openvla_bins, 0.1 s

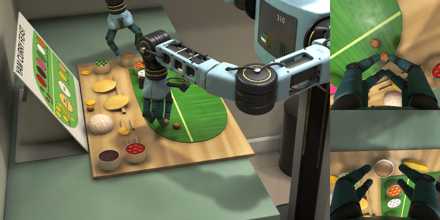R -130 -214 1876, 19 83 53, 96 -26 7, 58, tips 19 -37 131, 19 37 131, -19 37 131, -19 -37 131. L -18 25 1515, 3 86 50, -32 49 -81, 16, tips 19 15 131, 19 -18 132, -19 -6 128, -19 7 129. Base. Camera 843, -3 -86 -51

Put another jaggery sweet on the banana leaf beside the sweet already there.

129 134 131 128 128 128 133 128 128 128 128 128 128 128 128 128 128 128 128 128 132 130 128 128 128 3 128 128 128 128 128 128 128 128 128 128 128 128 128 128 128
